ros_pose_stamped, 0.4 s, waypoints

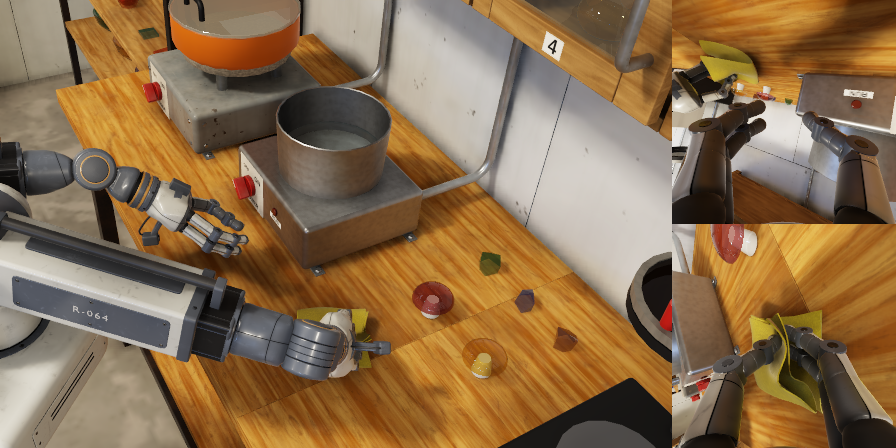R 266 -624 31, 70 -8 -71, -71 -23 -67, 0, tips 0 -10 146, 12 4 148, -12 4 146. L 356 -400 118, 23 -83 -50, 91 37 -19, 40, tips 0 29 146, 12 -28 146, -12 -28 147. Camera -507 -753 967, 73 16 -66, 26 -96 6
right_pose: {position: {x: 0.2658, y: -0.6239, z: 0.0309}, orientation: {x: -0.716, y: 0.585, z: -0.322, w: 0.204}}
right_gripper: {position: 0.0000}
right_thumb: {thumb_x: 0.0000, thumb_y: -0.0095, thumb_z: 0.1461}
right_index: {index_x: 0.0115, index_y: 0.0036, index_z: 0.1475}
right_middle: {middle_x: -0.0115, middle_y: 0.0045, middle_z: 0.1463}
left_pose: {position: {x: 0.3559, y: -0.4001, z: 0.1184}, orientation: {x: 0.446, y: 0.744, z: -0.342, w: 0.361}}
left_gripper: {position: 0.0401}
left_thumb: {thumb_x: 0.0000, thumb_y: 0.0293, thumb_z: 0.1455}
left_index: {index_x: 0.0115, index_y: -0.0281, index_z: 0.1464}
left_middle: {middle_x: -0.0115, middle_y: -0.0278, middle_z: 0.1467}

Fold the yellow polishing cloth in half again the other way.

right_pose: {position: {x: 0.2590, y: -0.6192, z: 0.0302}, orientation: {x: -0.695, y: 0.610, z: -0.329, w: 0.193}}
right_gripper: {position: 0.0003}
right_thumb: {thumb_x: 0.0000, thumb_y: 0.0089, thumb_z: 0.1367}
right_index: {index_x: 0.0115, index_y: -0.0119, index_z: 0.1398}
right_middle: {middle_x: -0.0115, middle_y: -0.0077, middle_z: 0.1400}
left_pose: {position: {x: 0.3558, y: -0.4000, z: 0.1184}, orientation: {x: 0.446, y: 0.744, z: -0.343, w: 0.361}}
left_gripper: {position: 0.0407}
left_thumb: {thumb_x: 0.0000, thumb_y: 0.0292, thumb_z: 0.1453}
left_index: {index_x: 0.0115, index_y: -0.0285, index_z: 0.1463}
left_middle: {middle_x: -0.0115, middle_y: -0.0277, middle_z: 0.1468}
